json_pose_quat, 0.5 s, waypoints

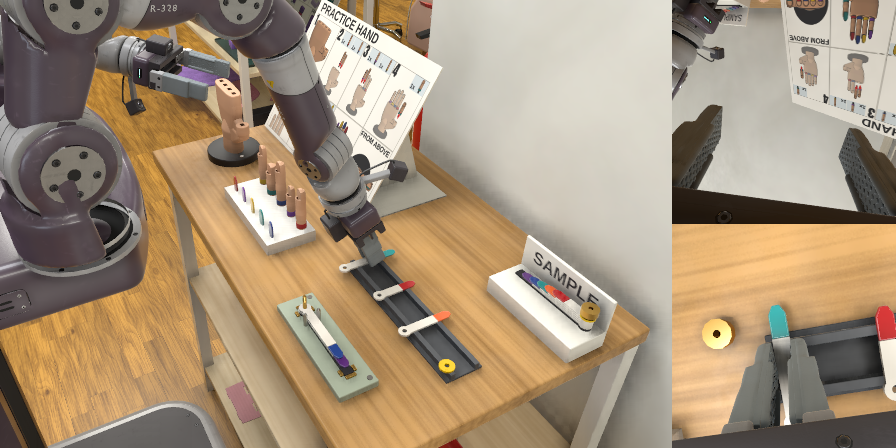R 472 -140 29, 38 -1 -93, 0 -100 1, 13. L 342 184 227, 74 -64 -18, 65 76 -3, 94. Base. Camera 44 -811 668, 38 71 -59, 88 -47 0
{"right": {"position": [0.472, -0.140, 0.029], "rotation": [0.003, 0.981, 0.002, 0.193], "gripper": 0.013}, "left": {"position": [0.342, 0.184, 0.227], "rotation": [0.594, 0.257, 0.725, -0.234], "gripper": 0.094}, "base": [0.000, 0.000, 0.000]}

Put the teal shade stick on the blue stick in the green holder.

{"right": {"position": [0.467, -0.145, 0.056], "rotation": [0.013, 0.979, -0.059, 0.193], "gripper": 0.006}, "left": {"rotation": [0.595, 0.257, 0.725, -0.233]}}
